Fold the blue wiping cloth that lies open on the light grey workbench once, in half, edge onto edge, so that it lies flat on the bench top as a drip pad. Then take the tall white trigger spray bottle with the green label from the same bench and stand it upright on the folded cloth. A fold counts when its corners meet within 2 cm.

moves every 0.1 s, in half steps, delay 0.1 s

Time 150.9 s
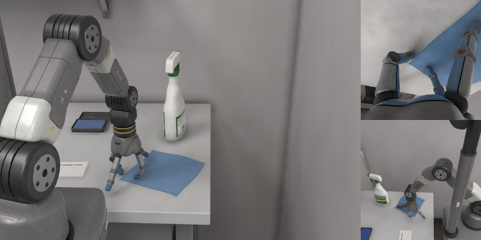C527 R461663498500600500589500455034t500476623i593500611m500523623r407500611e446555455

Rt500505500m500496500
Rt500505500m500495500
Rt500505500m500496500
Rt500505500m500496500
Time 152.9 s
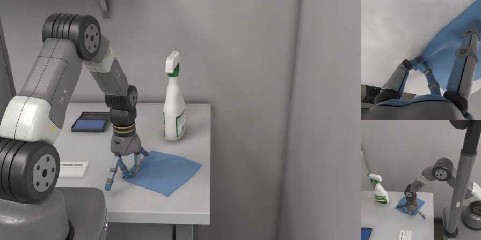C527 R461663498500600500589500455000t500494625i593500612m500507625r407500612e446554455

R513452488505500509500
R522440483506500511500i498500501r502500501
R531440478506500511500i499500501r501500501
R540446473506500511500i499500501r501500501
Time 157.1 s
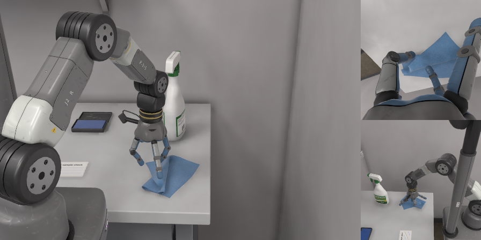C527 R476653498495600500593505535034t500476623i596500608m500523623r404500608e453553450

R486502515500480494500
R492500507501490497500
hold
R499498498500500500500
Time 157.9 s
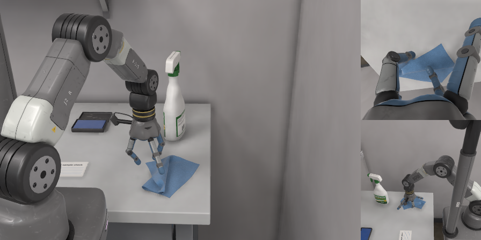C527 R474654502500600500587500549034t500476623i596500608m500523623r404500608e451554453

R515528529500508500500
R513532521500506500500
R508528512502504499500
R501522504
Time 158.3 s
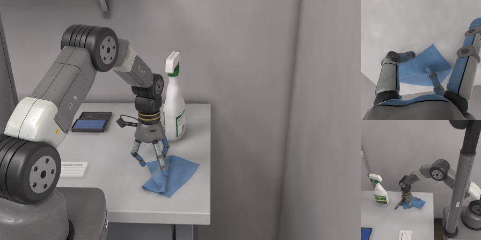C527 R477660507499600499590501544034t500476623i596500608m500523623r404500608e453562457

R497512499
hold
hold
hold
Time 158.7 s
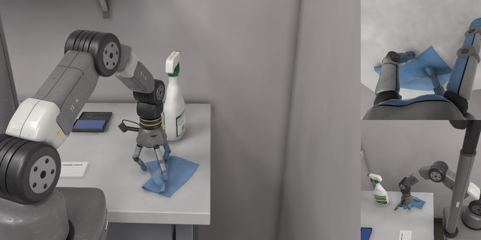C527 R477663508500600500590500544034t500476623i596500608m500523623r404500608e454564459

R499498498
R499500498
R499502498
hold
R497504497m500501501
hold
R497502497
hold
Rm500502502
hold
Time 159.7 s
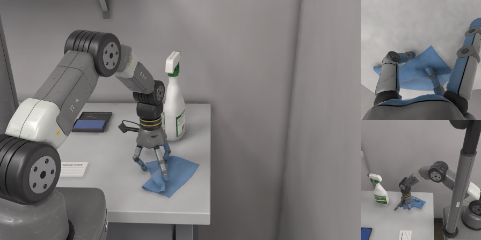C527 R477663508500600500590500544033t500476623i596500608m500523623r404500608e454564459

hold
Rt500504500m500496501
hold
Rt500504500m500495500
Rt500504500m500495500
R497502497t500504500m500496500
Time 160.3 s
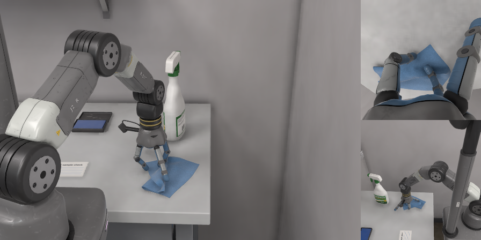C527 R477663508500600500590500544025t500480623i596500608m500518623r404500608e454564459

Rt500504500m500496500
Rt500504500m500497501
R499502496t500504500m500497501
Rt500504500m500497501
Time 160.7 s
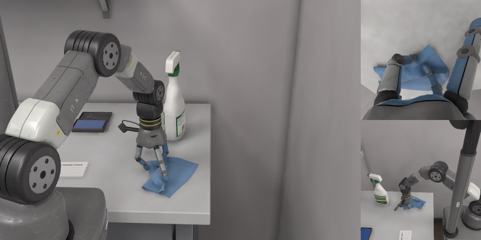C527 R477663508500600500590500544016t500485623i596500608m500514622r404500608e454564459

Rt500505500m500496501
Rt500505500m500496501
Rt500505500m500496500
Rt500505500m500496500
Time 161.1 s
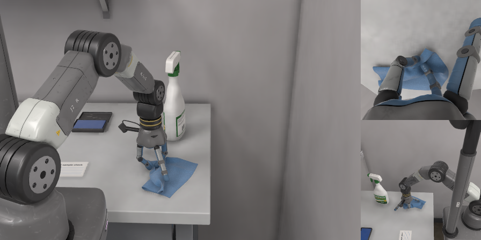C527 R477663508500600500590500544005t500490623i596500608m500508623r404500608e454564459

Rt500505500m500496501
Rt500505500
Rt500506499m500499500
Rt500504498m500496498
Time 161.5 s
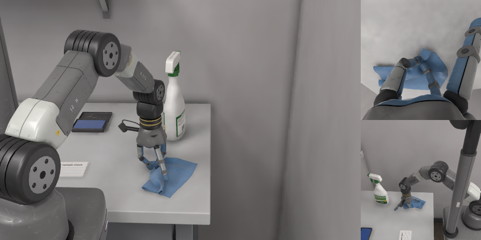C527 R477663508500600500590500544000t500493625i596500608m500506624r404500608e454564459

Rt500507496i498500502m500492496r502500502
R499506498i496500503r504500503
R499502498500504500500i496500504r504500504
R501488497499512503500
R505472496499520504500i496500503r504500503
R511456496500528506500
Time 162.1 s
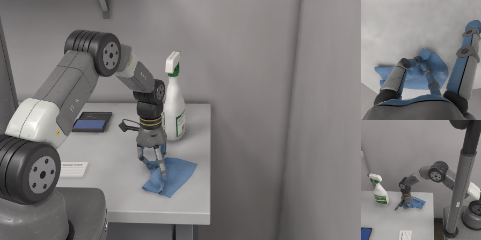C527 R477662508499600500592501540000t500493624i593500612m500506624r407500612e454564458

R517450495500534506500
R523452495500536506500i497500502r503500502
R526460496501536508500i497500502r503500502
R530470497501536508500
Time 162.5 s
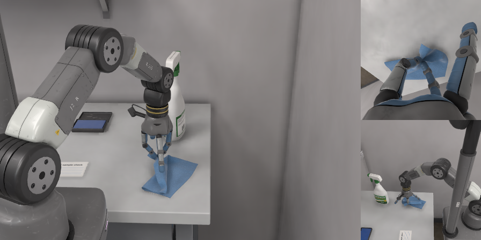C527 R481653507495600501598505517000t500493624i589500614m500506624r411500614e456560455

R532478496500534506500
R534490495500534506500
R534500493501536508500
R532510494501536508500
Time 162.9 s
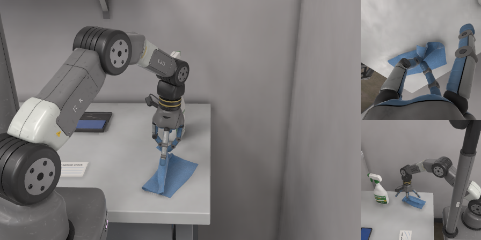C527 R488648507489599503599511490000t500493624i587500616m500506624r413500616e460562453

R530520495500536506500
R524532497500534506500
R520538496499528504500
R516542497
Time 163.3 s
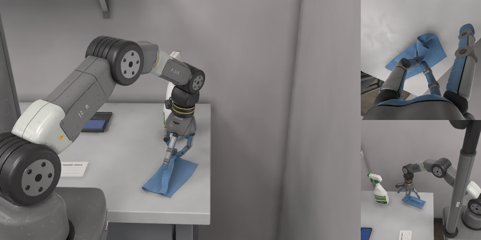C527 R495653506485599506592517464000t500493624i587500616m500506624r413500616e466567453

R510536497500504500500
R503520497
hold
hold
